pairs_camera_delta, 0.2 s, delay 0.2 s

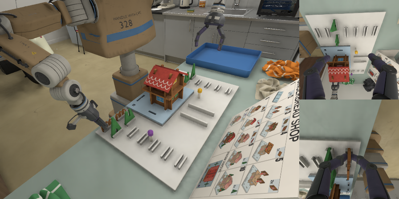R -196 110 672, 26 59 77, -78 -34 52, 3, tips 0 -10 146, 0 9 146. L 292 -270 806, -15 92 37, 79 34 -52, 100, tips 0 59 146, 0 -58 146. Base. Camera 528, -7 -79 -61

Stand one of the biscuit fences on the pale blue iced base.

R: position x=+0 y=-4 z=-4 grip=-3 thumb thumb_x=+0 thumb_y=+22 thumb_z=-12 index index_x=+0 index_y=-32 index_z=-20 | L: position x=+0 y=+0 z=+0 grip=-1 thumb thumb_x=+0 thumb_y=+0 thumb_z=+0 index index_x=+0 index_y=+0 index_z=+0 | base forward=+0 left=+0 turn_left=+0.0
